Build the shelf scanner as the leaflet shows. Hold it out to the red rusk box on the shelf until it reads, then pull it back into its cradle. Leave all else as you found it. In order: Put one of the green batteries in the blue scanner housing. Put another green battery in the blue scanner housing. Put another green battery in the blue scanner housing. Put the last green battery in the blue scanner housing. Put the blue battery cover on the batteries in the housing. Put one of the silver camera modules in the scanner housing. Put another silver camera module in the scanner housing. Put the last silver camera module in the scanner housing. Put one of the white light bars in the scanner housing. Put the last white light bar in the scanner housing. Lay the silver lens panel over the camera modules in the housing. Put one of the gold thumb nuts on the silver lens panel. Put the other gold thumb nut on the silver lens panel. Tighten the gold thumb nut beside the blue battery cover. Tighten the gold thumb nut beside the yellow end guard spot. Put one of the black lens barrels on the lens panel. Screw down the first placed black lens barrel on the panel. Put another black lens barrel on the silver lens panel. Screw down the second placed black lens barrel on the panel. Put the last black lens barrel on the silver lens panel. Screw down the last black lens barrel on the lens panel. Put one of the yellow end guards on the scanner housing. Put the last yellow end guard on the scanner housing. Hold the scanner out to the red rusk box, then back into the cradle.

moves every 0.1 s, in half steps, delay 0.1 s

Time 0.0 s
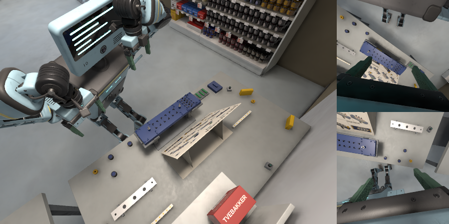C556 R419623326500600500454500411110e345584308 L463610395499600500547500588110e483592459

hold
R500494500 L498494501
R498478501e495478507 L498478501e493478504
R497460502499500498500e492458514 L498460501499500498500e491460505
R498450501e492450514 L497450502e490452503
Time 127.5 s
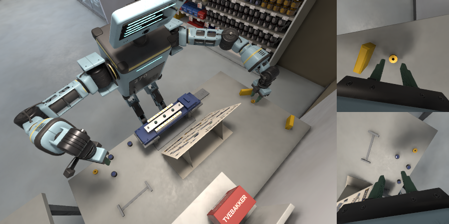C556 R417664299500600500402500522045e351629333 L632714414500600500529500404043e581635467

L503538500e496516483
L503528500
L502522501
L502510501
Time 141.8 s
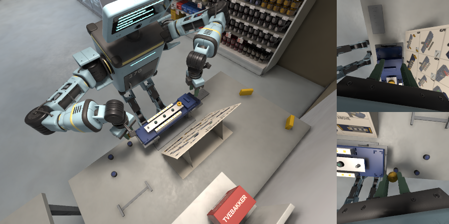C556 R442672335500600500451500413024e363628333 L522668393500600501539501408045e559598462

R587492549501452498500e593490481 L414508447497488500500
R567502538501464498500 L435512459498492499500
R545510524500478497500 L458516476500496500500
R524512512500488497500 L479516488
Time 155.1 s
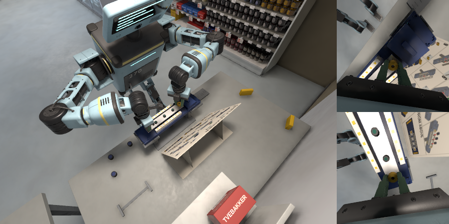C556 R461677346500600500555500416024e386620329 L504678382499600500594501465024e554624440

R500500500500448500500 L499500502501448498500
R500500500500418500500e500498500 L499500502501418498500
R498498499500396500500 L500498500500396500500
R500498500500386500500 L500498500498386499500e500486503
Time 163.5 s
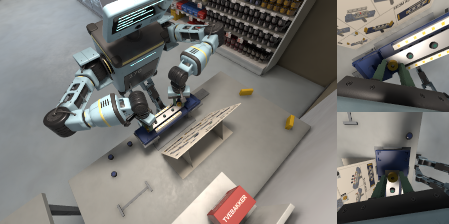C556 R461677347500600500414500551035e386626328 L504678382500600500401500490035e552612441

R500500500500384500500e500502500 L500500500497384500500
R500500500500386500500 L500500500497384500500
R500500500500386500500 L500500500500384500500e492478501
R500502500500384500500 L500502500500384500500
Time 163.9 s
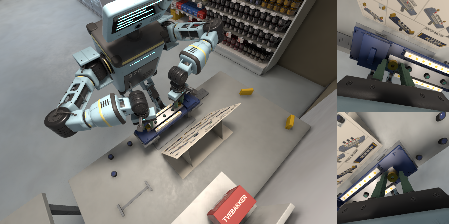C556 R461677346500600500406500467035e386627328 L504678382500600500443500418035e550608441

R500500500500384500500e500500500 L500500500500386500500
R500500500500392500500 L500498500499394502500
R500500500500432500500 L500500500499432502500
L500502503500476500500
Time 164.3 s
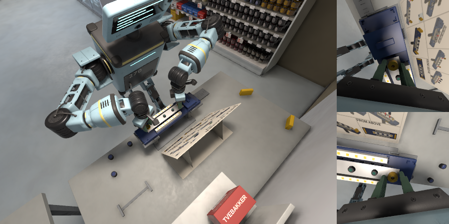C556 R461677346500600500462500407035e386628328 L504678382500600500524500403035e548603441

L500500500
R500500500500500500500
hold
hold
R500500500500500500465 L500500500500500500465
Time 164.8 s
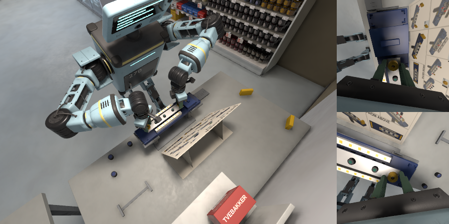C556 R461677346500600500472500404035e386628328 L504678382500600500534500406035e548603441

hold
hold
hold
R500500500500508500500 L499500502500508500500
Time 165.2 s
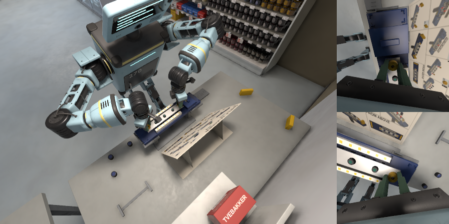C556 R461677346500600500473500404024e386628328 L504678382500600500534500406024e548603441

R500500500500548500500 L499500502501546498500
R500502500500588500500 L499502502501588498500
R500502500500606500500e500492500 L499502502503608500500e507518498
R500502500502610501500 L499502502503612500500
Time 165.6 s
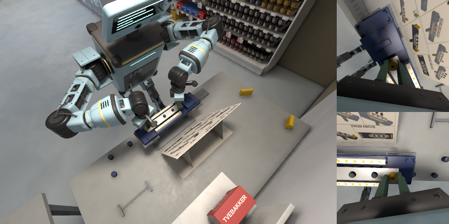C556 R461677346500600500434500425024e386628328 L504678382500600500491500400024e549605441

R500502500502612501500 L499502502503612500500
R500502500500612500500 L499502502503612500500
R500502500500612500500e502490501 L499502502503612500500
R498502499500610500500 L499502502503612500500e503514497
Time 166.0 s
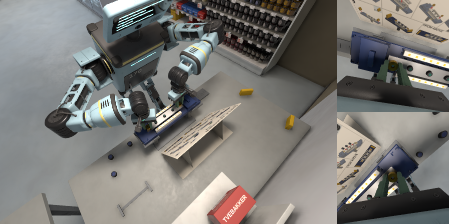C556 R461677347500600500400500499024e386628328 L504678382500600500420500439024e551609441

R498502499502610501500 L499502502503612500500
R498502499502610501500 L499502502503612500500
R498502499500612503500 L499502502501614498500
R498502499500612503500 L499502502501614498500
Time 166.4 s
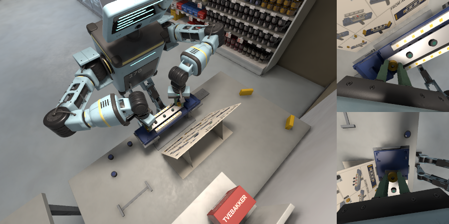C556 R461677346501600500431500573024e386626328 L504678382500600500402500518024e552613441

R498502499500612503500e500492500 L499502502501612498500e500510497
R498502499500612500500 L499502502501612498500
R498502499502612501500 L499502502503612497500
R498502499500610503500e500492500 L499502502503612497500
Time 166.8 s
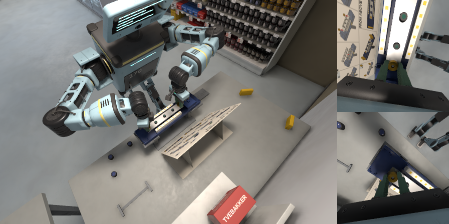C556 R461677346501600500509500600024e386625328 L504678382499600500447500585024e553616441

R498502499500610503500 L499502502501612498500
R498502499502612501500 L499502502503614500500
R497502500500612500500 L499502502503614500500e500510497
R499502502499610502500 L499502502503612500500
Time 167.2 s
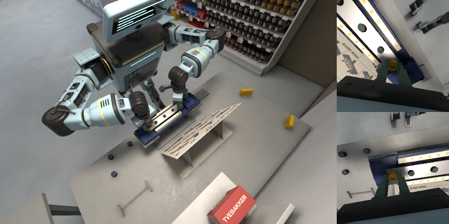C556 R461677346500600500580500561024e386624328 L504679382500600500528500596024e553620440

R499502502502610501500e502490501 L499502502501612498500
R500502500502612501500 L499502502501612498500
R500502500502612501500 L499502502503612500500
R500502500502610501500 L499502502504610498500e497506495
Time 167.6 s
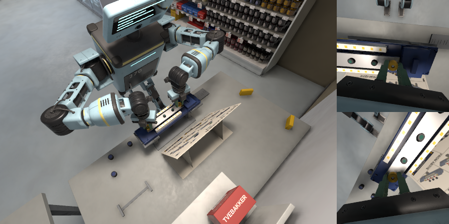C556 R461677346500600500600500492024e386622329 L504679382500600499585501552024e554622441

R500502500500610503500 L499502502503610497500
R500502500500604503500e500492500 L499502502501604498500
R500502500502566501500 L499502502501566498500
R500502500500524500500
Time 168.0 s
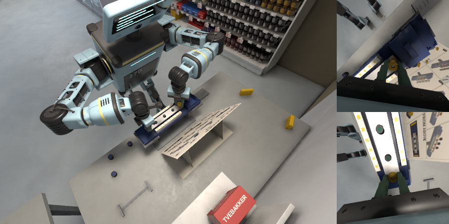C556 R461677346500600500558500419024e386621329 L504679382500600500595500469024e554624440

hold
hold
R500500500500474500511 L499500502501476498511
R500500500500446500500 L499498502500448500500
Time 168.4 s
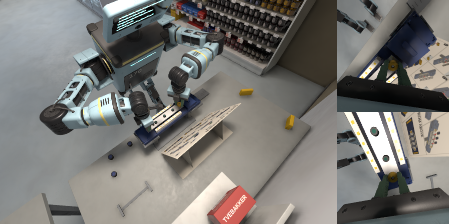C556 R461677346500600500556500417024e386621329 L504679382500600500594500467024e554624440

R500498500500418500500e498500499 L499498502500418500500e499486502
R500498500500396500500 L500498500500396500500
R500500500500388500500 L501500498500386500500
R500500500500386500500 L500502500500384500500
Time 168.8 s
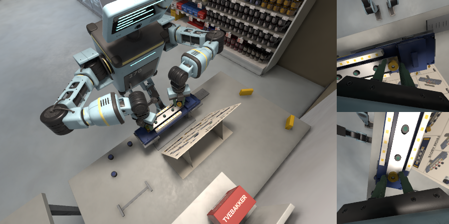C556 R461677346500600500595500469035e386622329 L504678382500600500595500531035e554622440

R500500500500384500500e500502500 L500500500498384499500e499484502
R500500500500384500500 L500498500498384499500
R500500500501384498500 L500498500499386502500
R500500500501384498500e500504500 L500500500499386502500
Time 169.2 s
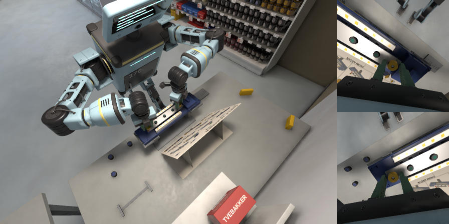C556 R461677346500600500590500543035e386623328 L504678382501600500547499588035e553619440

R500500500500386500500 L500500500499384502500
R502498501498384499500 L500500500497384500500e496484499
R500500500501384498500 L500500500498386499500
R500500500501384498500e497500500 L500500500500384500500
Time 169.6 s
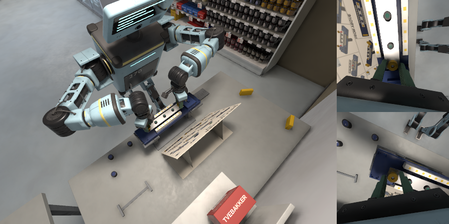C556 R461677346500600500515500599035e386625328 L504678382500600500454500589035e553617441

R500500500500386500500 L500498500499384502500
R500500500498386499500 L500500500499384502500
R500502500500384500500 L500502500500386500500e496482502
R500498500500384500500 L500500500498386499500
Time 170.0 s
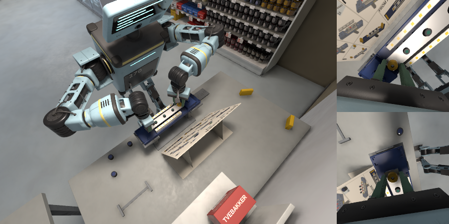C556 R461677347500600500443500582035e386626328 L504678382500600500405500533035e552614441

R500500500500384500500 L500500500498384499500
R500500500501384498500e500504500 L500500500499384502500
R500500500501386498500 L500498500499384502500e495478503
R500500500500386500500 L500500500500384500500
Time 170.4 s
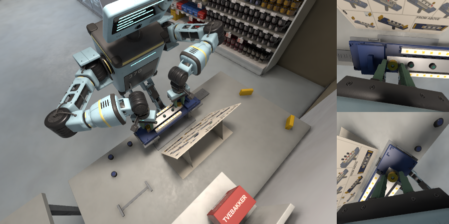C556 R461677346500600500400500499035e386627328 L504678382500600500420500440035e551610441

R500500500500384500500 L500500500498386499500
R500500500500384500500e503502500 L500502500500386500500
R500500500500384500500 L500498500499384502500e489474501
R500500500500392500500 L500498500500392500500
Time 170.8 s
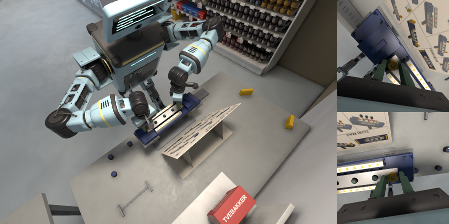C556 R461677346500600500436500423035e387628328 L504678382500600500494500400035e550606441

R500500500500434500500 L500498500500434500500
R500500500500476500500 L500502500500476500500
hold
hold
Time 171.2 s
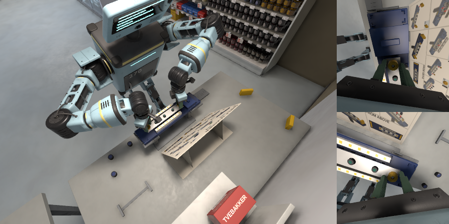C556 R461677346500600500472500404035e387628328 L504678382500600500534500406035e548602441

R500500500500502500465 L500500500500502500465
hold
hold
hold
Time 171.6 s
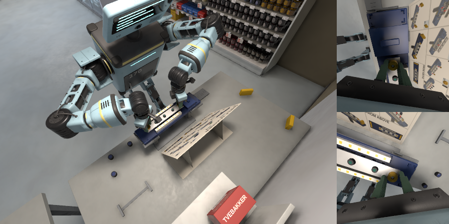C556 R461677346500600500472500404035e387628328 L504678382500600500534500406025e548603441

hold
hold
hold
hold
